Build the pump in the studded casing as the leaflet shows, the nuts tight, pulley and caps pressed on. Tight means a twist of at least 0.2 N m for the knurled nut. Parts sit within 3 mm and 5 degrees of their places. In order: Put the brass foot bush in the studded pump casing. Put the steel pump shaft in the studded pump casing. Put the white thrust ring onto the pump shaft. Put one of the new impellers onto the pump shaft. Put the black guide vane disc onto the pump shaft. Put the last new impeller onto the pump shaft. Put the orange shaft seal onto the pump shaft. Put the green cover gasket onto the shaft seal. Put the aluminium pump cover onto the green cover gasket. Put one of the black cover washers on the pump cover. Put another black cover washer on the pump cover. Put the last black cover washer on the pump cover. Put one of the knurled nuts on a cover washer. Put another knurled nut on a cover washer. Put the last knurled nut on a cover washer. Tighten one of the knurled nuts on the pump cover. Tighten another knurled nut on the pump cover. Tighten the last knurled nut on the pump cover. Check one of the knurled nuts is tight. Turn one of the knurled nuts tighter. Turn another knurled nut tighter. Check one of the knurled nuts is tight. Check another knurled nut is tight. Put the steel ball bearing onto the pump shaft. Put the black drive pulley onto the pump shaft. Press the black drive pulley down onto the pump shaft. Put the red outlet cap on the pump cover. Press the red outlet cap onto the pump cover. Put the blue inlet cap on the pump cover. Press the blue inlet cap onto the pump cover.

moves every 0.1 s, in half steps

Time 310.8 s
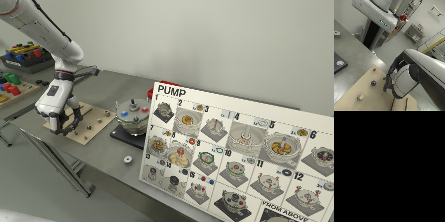C539 R401608356498600493472493404002t524549655i526581657m509564589r486561580l469560572e428486311

hold
hold
R504490498
R507478501
R513464503
R515456503
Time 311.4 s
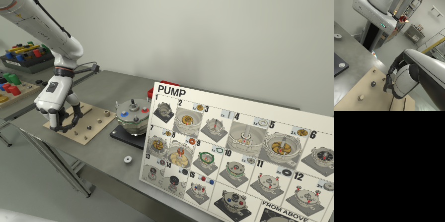C539 R403603356498600493472493404002t524549655i526581657m509564589r486561580l469560572e429484309

R521452502
R530450505
R537452506
R539454507
R544458507
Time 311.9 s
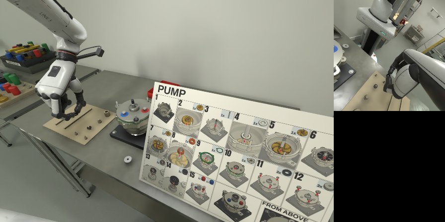C539 R411590358497600494472493404002t524549655i526581657m509564589r486561580l469560572e433479305

R548458509
R552460509
R556462509
R558468508
R558476508
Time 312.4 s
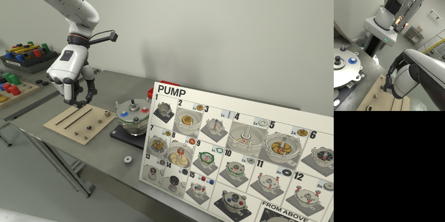C539 R425580361497600494472493404002t524549655i526581657m509564589r486561580l469560572e440476303

R557486511t501504498
R560494512
R565500512
R565502512
R555506510
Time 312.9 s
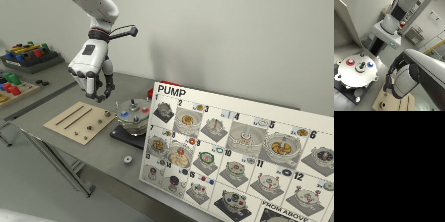C539 R440578364497600493472493404002t525549654i526581657m509564589r486561580l469560572e446478306

R541510506
R525516501
R514518497
R505510497
R503502496
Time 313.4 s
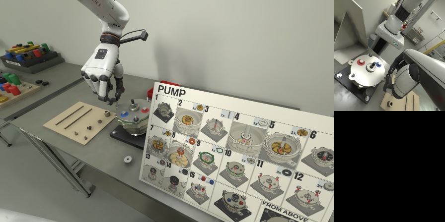C539 R448582366498600493472492404002t525549654i526581657m509564589r486561580l469560572e449480308

hold
hold
R499500498
R498502496
R500504496
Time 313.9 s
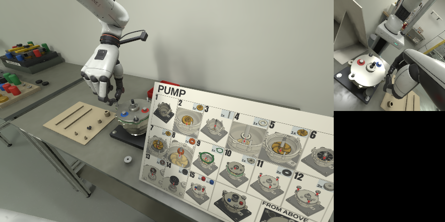C539 R448583365498600493472493404002t525549654i526581657m509564589r486561580l469560572e449480307

R500504496
hold
R499502498
R500504500
R502504499
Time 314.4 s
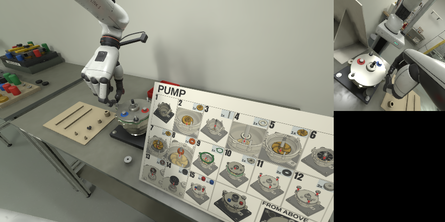C539 R448584365498600493472493404002t525549654i526581657m509564589r486561580l469560572e449480308

R501506497
R501504497
R501504497
R501504497
R501504497
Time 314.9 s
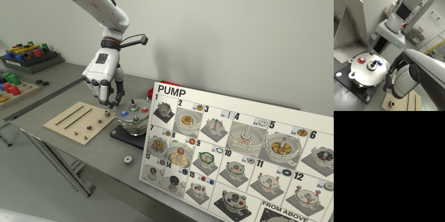C539 R448586365498600493472493404002t525549654i526581657m509564589r486561580l469560572e449481308

hold
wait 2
Rt500502499i500498499
Rt500500499i500499500
Rt500499500i500501500
Rt500498500i500502500
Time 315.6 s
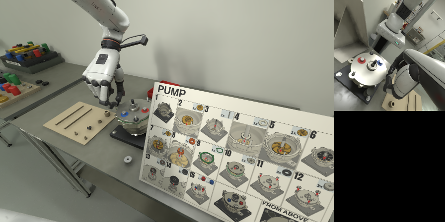C539 R448586365498600493472493404002t525549654i526580657m509564589r486561580l469560572e449481308

Rt500497500i500503500
Ri499505500m500498507r500500504l500499502
Rm500499508r500499506l501497507
Ri499503500m500499508r500498505l501498505
Rt500500501m500499509r500497508l501498508
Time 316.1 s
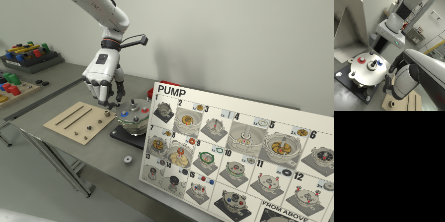C539 R448586365498600493472493404007t525546654i525586657m509563597r486560585l469557577e449481308

Rm500499507r500499505l501499506
Ri500501500m500499505r500501504
Rm500500503r500500503
R501494497t500499500i500501500l500499502
R501490497
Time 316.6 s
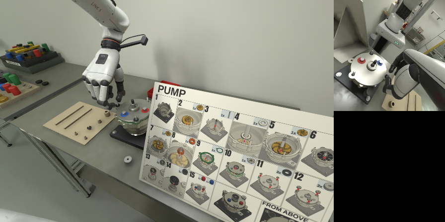C539 R448585365498600493472493404007t525546655i525588657m509561605r486558592l470556584e449481308

R501484497t500498500i500501500r500499502
R502478499
R502482499
R501490497
hold
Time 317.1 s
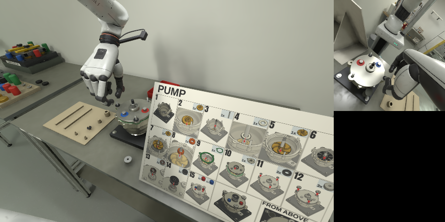C539 R448582365498600493472493404010t525544655i525589657m509561605r486557594l469555585e449480307

hold
hold
R494492496500496500500
R484486495500490500500t500498500i500501500
R472484494500486500500
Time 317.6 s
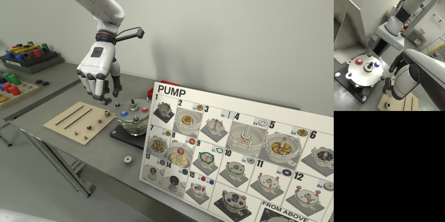C539 R446580365498600493477493403011t525543655i525589657m509561605r486557594l469555585e447479307

R466486495500482500500
R460494496500476500500
R458502497500472500500i500501500
R460508496499472498500
R461512495500472500500
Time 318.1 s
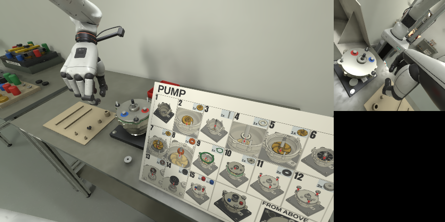C539 R434580364500600493501493400013t525542655i525591657m509561605r486557594l469555585e439479306

R463518494500472500500
R466520495500472500500
R466520495500472500500
R466522495500472500500
R465528493500472500500
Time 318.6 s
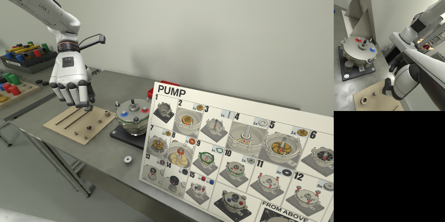C539 R424587363503600493528492404013t525542655i525591657m509561605r486557594l469555585e431481307

R464534491501472502500
R464540491501472502500
R465546493500472500500
R470550495502472499500
R478552496503474501500
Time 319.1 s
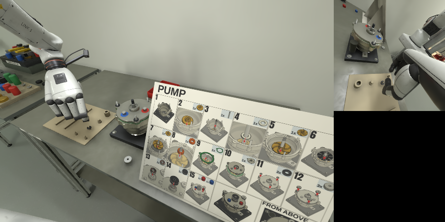C539 R415600362505600494553492416013t525542655i525591657m509561605r486557594l469555585e422485307

R486552494501484502500
R491548496
R496538497
R499526498
R501512497
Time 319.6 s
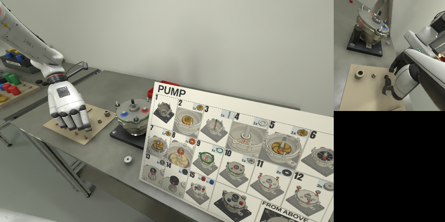C539 R413611362505600494557492418013t525542655i525591657m509561605r486557594l469555585e418490310

hold
hold
hold
R502504499
R502510499
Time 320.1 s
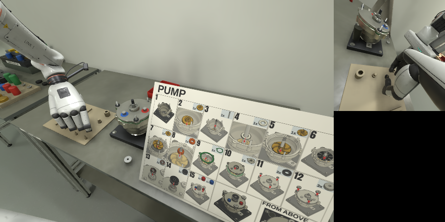C539 R413612362504600494557492418013t525542655i525591657m509561605r486557594l469555585e418490310

R501512497
R501510497
R501508497
R501504497
hold
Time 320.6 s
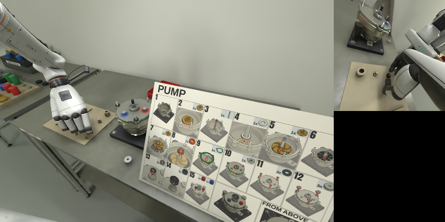C539 R413614362504600494557492418013t525542655i525591657m509561605r486557594l469555585e418492311

hold
Rt500503500i500496500
Rt500506500i500494500
hold
Ri501494500
Rt500502500i501494500
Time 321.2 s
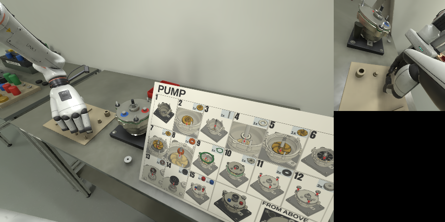C539 R413614362504600494557493418003t525548655i526584657m509561605r486557594l469555585e418492311

Rt500502500i501494500
Rt499503500i500494500
Rt500500499i500498498
Rt500502498i500496497m500501498r500500497l501501498
Rm500499495r500500496l501501496
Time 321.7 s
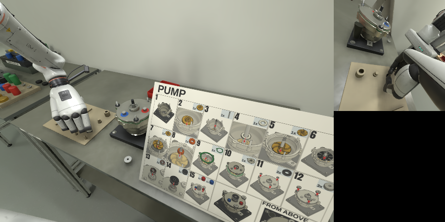C539 R413614362504600494557493418001t524549654i526580657m509562604r486557592l470556584e418492311

Rt501504499i501495499m500500495r500500496
R502500499i501495498m500500495r500500496l501501496
Rm500500495r500500496l501501496
Rm500500496r500501496
Rm500500496r500501496l500501497
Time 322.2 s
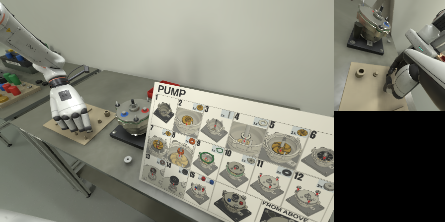C539 R413614362504600494557493418000t525549654i526580657m509561596r486558586l470557578e418492311

Rm500500496r500501496l500501497
hold
Rm500501496r500501496l500501497
hold
hold
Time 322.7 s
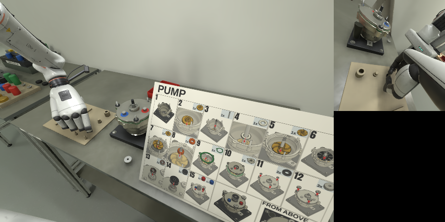C539 R413614362504600494557493418001t525549654i526580657m510563590r486559581l469559573e418492311

R502498499m500502498r499502498l500501499
R502494499
R502492499
R502490499
R502488499
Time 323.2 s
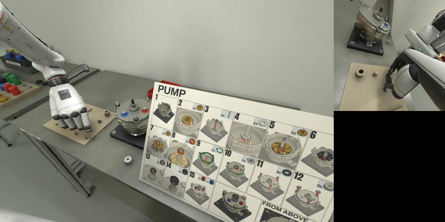C539 R413613362504600494557493418002t525549655i526580657m509564589r486560580l469560573e418491311

R501486497
R501484497
R501482497
R502480499
R502482499
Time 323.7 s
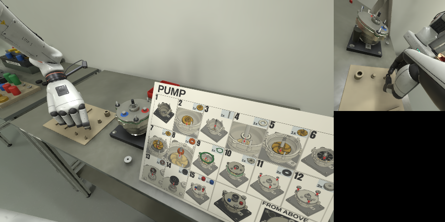C539 R413608362504600494557493418002t525549655i526580657m509564589r486560580l469560573e419489310

R502488499
hold
hold
hold
R504488498
R504476500
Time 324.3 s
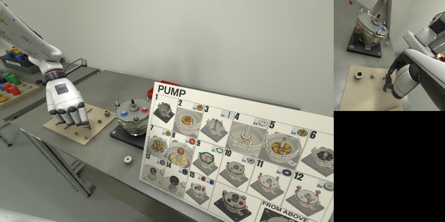C539 R413607362504600494557492418002t525549655i526580657m509564589r486560580l469560573e419488309

R508462503
R512452505
R516448510
R521448510
R527450513
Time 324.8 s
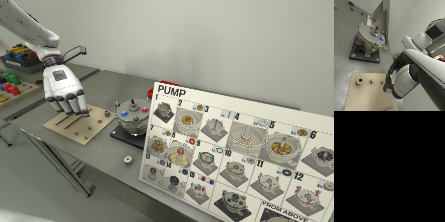C539 R416594364504600494557493418002t525549655i526580657m509564589r486560580l469560573e422483306

R531452518
R539454523
R546454528
R554456531
R557462527t500505498r500501499
